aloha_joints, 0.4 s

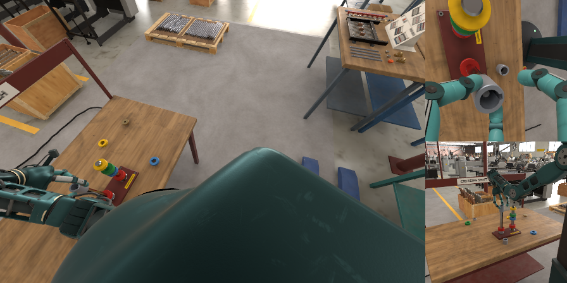R joints -27 49 65 -31 -101 -155, 556 167 258, -28 -26 -92, -94 27 21, 47, tips 0 -28 152, 34 19 153, -25 14 154. Torso joints 775. Base. Camera 72 -51 852, 31 -38 -87, -78 -63 0
[-0.478, 0.859, 1.126, -0.546, -1.756, -2.698, 0.32, 0.000, -0.028, 0.152, 0.034, 0.019, 0.153, -0.025, 0.014, 0.154, 0.775, 0.000, 0.000, 0.000]

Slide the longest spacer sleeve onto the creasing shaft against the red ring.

[-0.451, 0.716, 1.384, -0.481, -1.714, -2.667, 0.22, 0.000, -0.018, 0.149, 0.034, 0.020, 0.153, -0.012, 0.008, 0.149, 0.775, 0.000, 0.000, 0.000]
